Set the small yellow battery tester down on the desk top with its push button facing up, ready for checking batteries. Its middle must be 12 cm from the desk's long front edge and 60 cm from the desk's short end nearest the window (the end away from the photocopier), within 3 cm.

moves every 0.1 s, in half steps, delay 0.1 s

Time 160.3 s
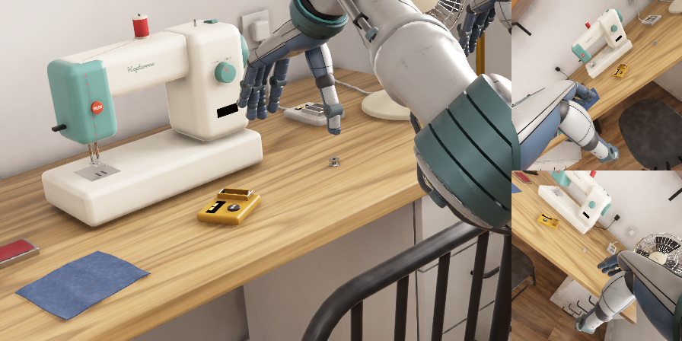C522 R583592580500600500434500575093t515490622i521603619m504605623r487605619l472601598e637543485 L503581498500600500566500425093t515510622i521397619m504395623r487394619l472398598e536558397

hold
R500494500 L500494500
R500480500e500482500 L500480500e500482500
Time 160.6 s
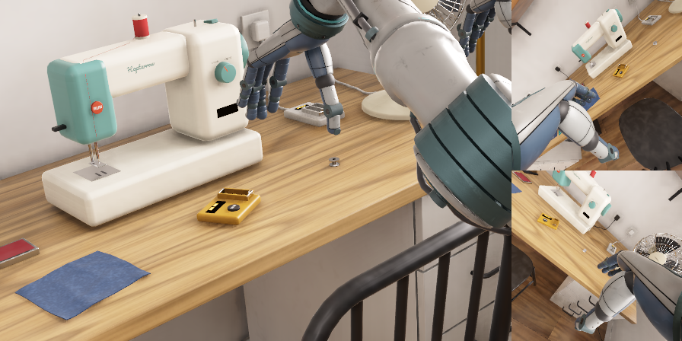C522 R583592580500600500434500575093t515490622i521603619m504605623r487605619l472601598e637543485 L503581498500600500566500425093t515510622i521397619m504395623r487394619l472398598e536558397

R500464500e500464500 L500464500e500464500
R500454500e500456500 L500454500e500456500
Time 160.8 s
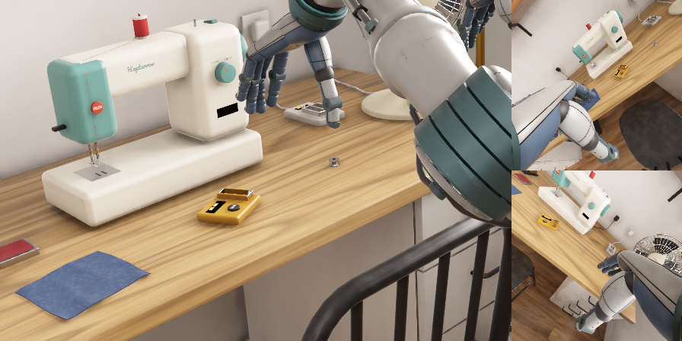C522 R583588580500600500434500575093t515490622i521603619m504605623r487605619l472601598e637541485 L502578498500600500566500425093t515510622i521397619m504395623r487394619l472398598e536557397

R500454500e500458500 L501454499e501456501
R500460500e500458500 L500460500e500458500
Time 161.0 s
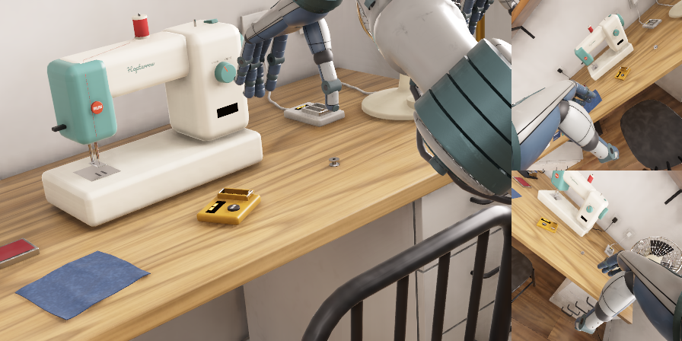C522 R583583580500600500434500575093t515490622i521603619m504605623r487605619l472601598e637536485 L503573498500600500566500425093t515510622i521397619m504395623r487394619l472398598e536552397

R500474500e500462500 L500472500e497466497
R500490500 L500490500
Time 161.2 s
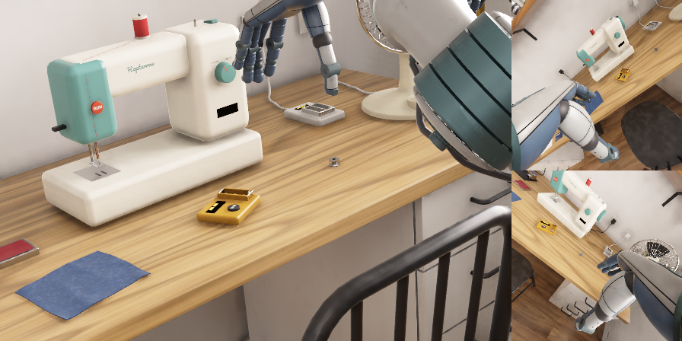C522 R583579580500600500434500575093t515490622i521603619m504605623r487605619l472601598e637532485 L503569498500600500566500425093t515510622i521397619m504395623r487394619l472398598e536547397

hold
hold
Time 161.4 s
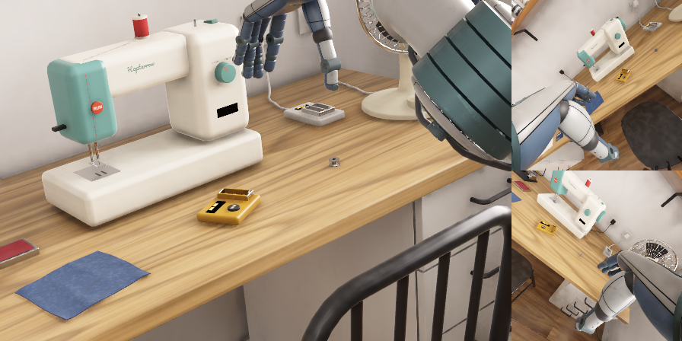C522 R583579580500600500434500575093t515490622i521603619m504605623r487605619l472601598e637529485 L503568497500600500566500425093t515510622i521397619m504395623r487394619l472398598e536545397

hold
hold
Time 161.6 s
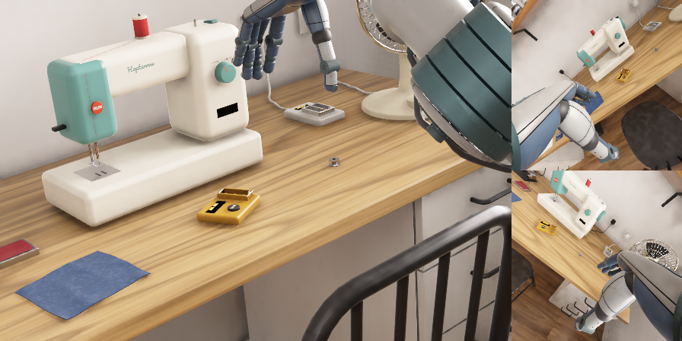C522 R583579580500600500434500575093t515490622i521603619m504605623r487605619l472601598e637529485 L503568498500600500566500425093t515510622i521397619m504395623r487394619l472398598e536545397

Lt501500500i500499500
Lt522490502i501491496m500495499r500499500
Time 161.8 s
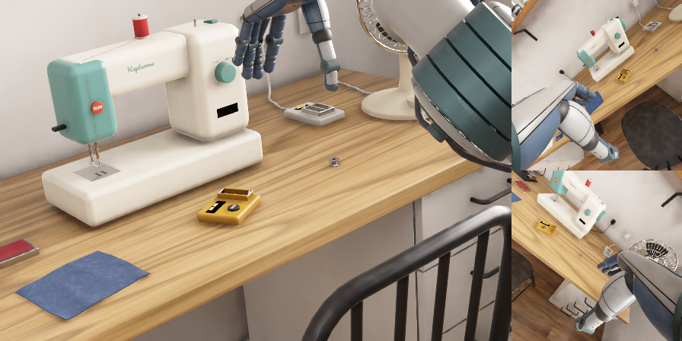C522 R583579580500600500434500575093t515490622i521603619m504605623r487605619l472601598e637529485 L503568498500600500566500425093t515510622i521397619m504395623r487394619l472398598e536545397

Lt550459495i502481490m500481494r499492497l498497498
Lt557430478i504470479m500473489r498481489l496494496
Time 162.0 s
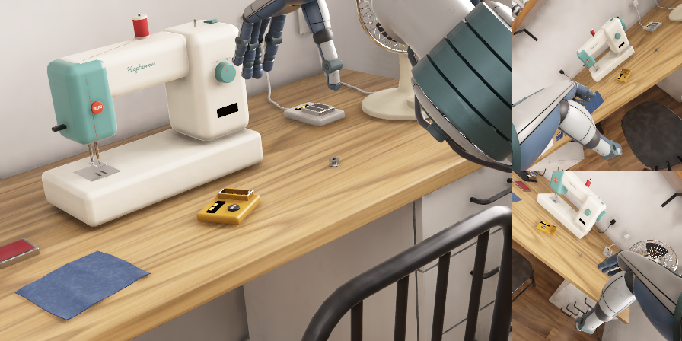C522 R583579580500600500434500575093t515490622i521603619m504605623r487605619l472601598e637529485 L503568498500600500566500425093t529504624i522391617m504392622r487393619l472398598e536545397

Lt531414459i505473478m500466479r496472481l492489491
Lt495426458i503484484m500475481r496474478l491485485
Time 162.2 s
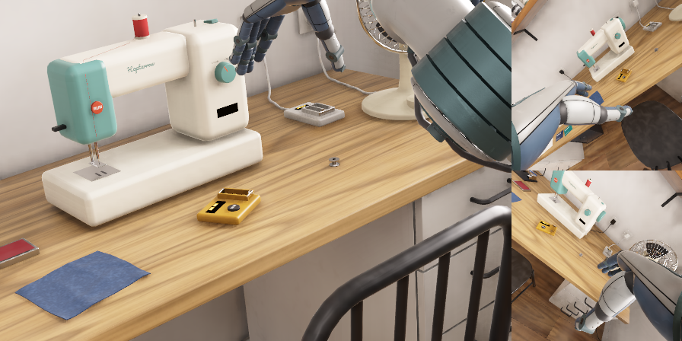C522 R583578580500600500434500575093t515490622i521603619m504605623r487605619l472601598e637529485 L503568498500600500566500425072t575458610i524371604m504372615r486380612l469394596e536545397

Lt479455474l493488487
Lt481481490m501494494
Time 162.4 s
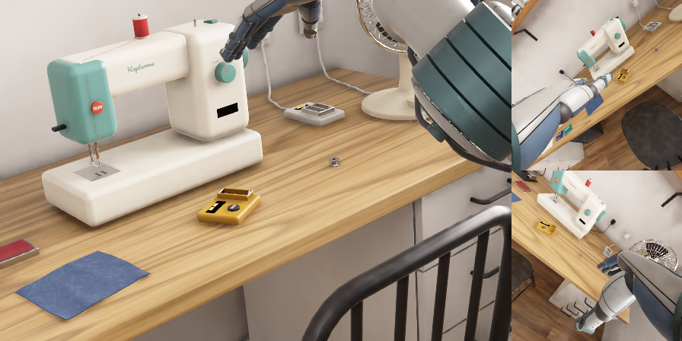C522 R583578580500600500434500575093t515490622i521603619m504605623r487605619l472601598e637529485 L503568498500600500566500425036t572408580i526361594m504354601r483363598l462383586e536545397

Lt489493497i500499499
Lt495497499m500511511r500498497
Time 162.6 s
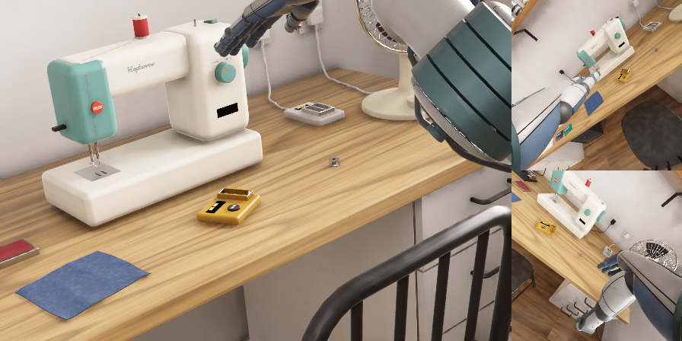C522 R583579580500600500434500575093t515490622i521603619m504605623r487605619l472601598e637529485 L503568498500600500566500425028t560399576i527360593m504351598r483359594l460380581e536545397

hold
Lm499513511
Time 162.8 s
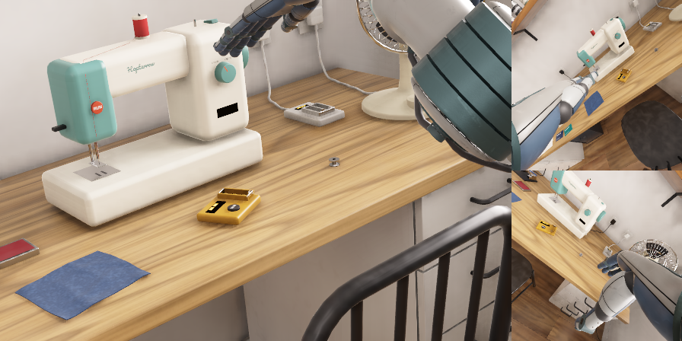C522 R583578580500600500434500575093t515490622i521603619m504605623r487605619l472601598e637529485 L503568498500600500566500425023t557397575i527360592m504357604r483358592l460380581e536545397

Lm500513509
Lm500512507
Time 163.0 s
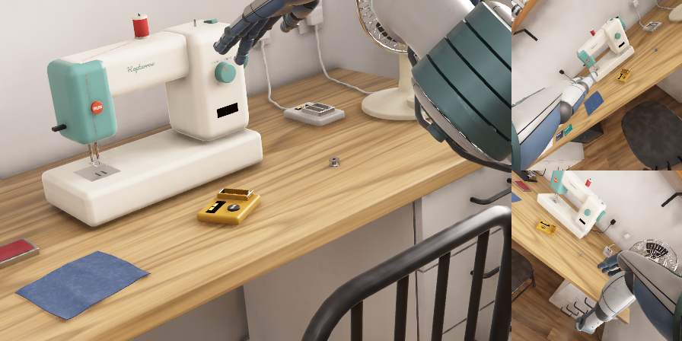C522 R583579580500600500434500575093t515490622i521603619m504605623r487605619l472601598e637529485 L503568498500600500566500425019t556397575i527360592m504365611r483357592l460380581e536545397

Lm500510505
Lm500507503
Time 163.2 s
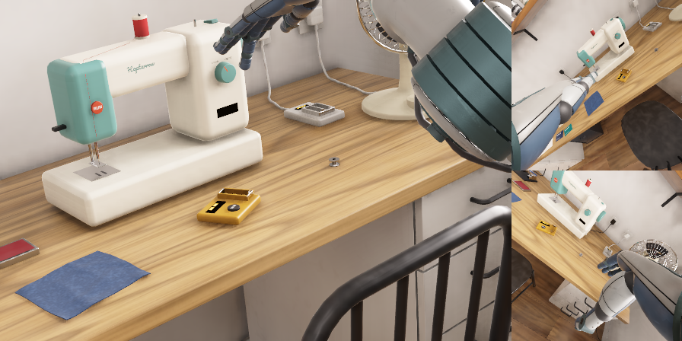C522 R583579580500600500434500575093t515490622i521603619m504605623r487605619l472601598e637529485 L503568498500600500566500425015t556397575i527360592m504373616r483357591l460380581e536545397

hold
hold
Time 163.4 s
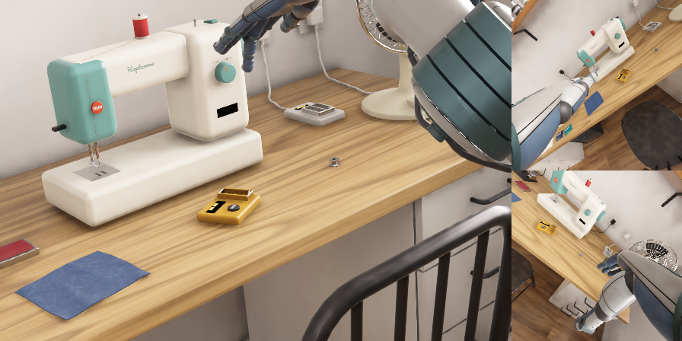C522 R583578580500600500434500575093t515490622i521603619m504605623r487605619l472601598e637529485 L503568498500600500566500425013t556397575i527360592m504377617r483357591l460380581e536545397

hold
L496512526503500500500e485508516
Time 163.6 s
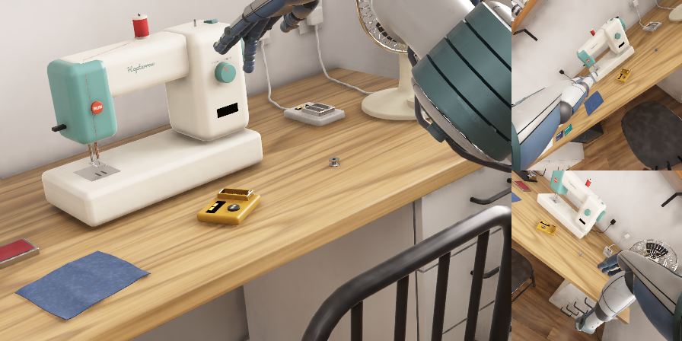C522 R583578580500600500434500575093t515490622i521603619m504605623r487605619l472601598e637529485 L503568498500600500566500425013t556397575i527360592m504378618r483357591l460380581e536545397

L491528551504502501500e475514537
L485542579504504501500
